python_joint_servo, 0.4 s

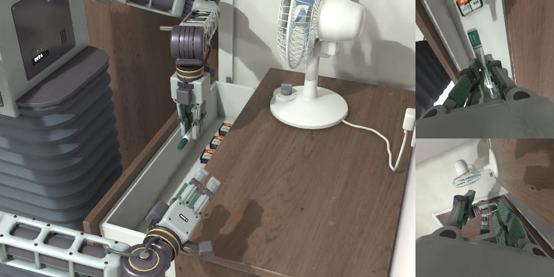R joints 52 56 -58 70 -18 81 -153, 623 -270 1066, 0 100 0, -58 0 -82, 50. L joints 70 29 -73 108 75 -102 166, 481 24 995, 0 0 -100, 100 0 0, 15. Torso joints 384. Camera 972 -1040 1770, -32 76 -57, 93 38 -2
right.servo_j([0.899, 0.974, -1.005, 1.218, -0.310, 1.408, -2.667])
right.gripper.move(0.050)
left.servo_j([1.214, 0.499, -1.270, 1.890, 1.304, -1.777, 2.889])
left.gripper.move(0.015)
torso.move(0.384)

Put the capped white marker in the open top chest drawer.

left.servo_j([1.139, 0.526, -1.317, 1.907, 1.225, -1.709, 2.881])
left.gripper.move(0.000)
